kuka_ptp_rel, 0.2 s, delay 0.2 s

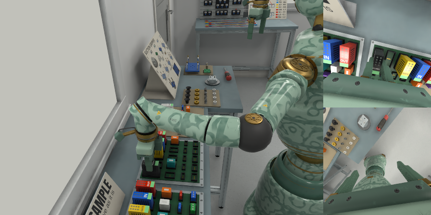R joints 142 35 -92 111 -93 120 -143, 392 -123 304, 0 0 -100, 0 -100 0, 110. L joints 123 102 -110 86 121 -109 57, 338 656 52, 0 0 -100, 60 -80 0, 21. Torso joints 234. Base. Camera -103 999 621, 62 -58 -53, -71 -70 -6

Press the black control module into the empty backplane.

R: PTP_REL {A1 0.05, A2 -0.10, A3 0.00, A4 -0.10, A5 0.01, A6 0.05, A7 -0.02}
L: PTP_REL {A1 -0.18, A2 -0.23, A3 -0.17, A4 -0.53, A5 0.22, A6 0.43, A7 -0.62}
L: GRIP(0.0)
